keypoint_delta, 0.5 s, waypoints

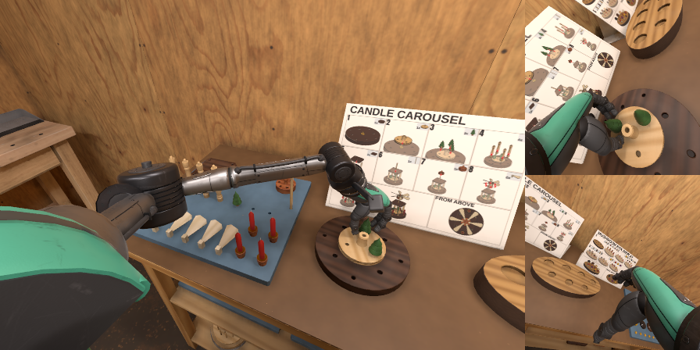R 539 176 -57, 15 97 20, 57 -25 78, 96, tips 15 -12 123, 21 106 124, 4 106 125, -13 107 122, -28 104 102. L 225 449 395, -3 100 -2, -96 -3 -29, 39, tips 15 -20 125, 24 -74 126, 6 -74 126, -10 -40 65, -21 -38 58. Base. Head 36 32. Camera 508, -3 58 81, 100 5 0

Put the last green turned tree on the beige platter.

R500500500 L490450500496500499504500501t500500500i500500500m500500500r500500501l500500501 B500500500
